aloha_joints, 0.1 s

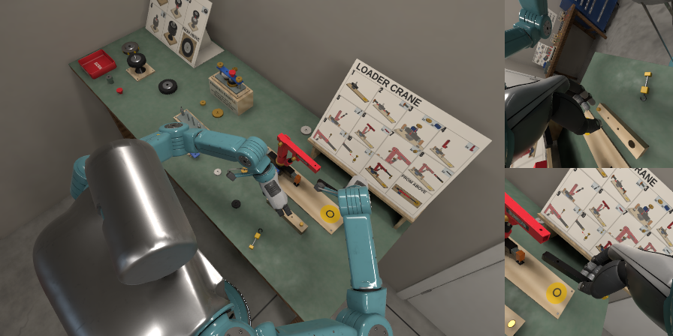R joints 65 35 -51 101 45 -82 47, 567 -154 192, 0 13 -99, 100 9 1, 8, tips 15 34 124, 24 58 126, 7 57 125. L joints 62 21 -62 108 66 -75 -33, 423 -22 147, 29 0 -96, 20 98 6, 30, tips 15 -24 124, 23 -69 126, 6 -69 126. Torso joints 350. Base. Camera 78 -275 1043, 35 39 -85, 74 -68 0
[1.081, 0.361, -1.074, 1.886, 1.155, -1.310, -0.577, 0.31, 0.015, -0.024, 0.124, 0.023, -0.069, 0.126, 0.006, -0.069, 0.126, 1.136, 0.615, -0.896, 1.769, 0.790, -1.428, 0.825, 0.09, 0.015, 0.034, 0.124, 0.024, 0.058, 0.126, 0.007, 0.057, 0.125, 0.350, 0.000, 0.000, 0.000]

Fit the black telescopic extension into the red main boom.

[1.081, 0.361, -1.074, 1.886, 1.155, -1.310, -0.577, 0.31, 0.015, -0.024, 0.124, 0.023, -0.069, 0.126, 0.006, -0.069, 0.126, 1.155, 0.571, -0.900, 1.738, 0.739, -1.469, 0.907, 0.00, 0.016, 0.047, 0.120, 0.022, 0.052, 0.123, 0.006, 0.052, 0.122, 0.350, 0.000, 0.000, 0.000]
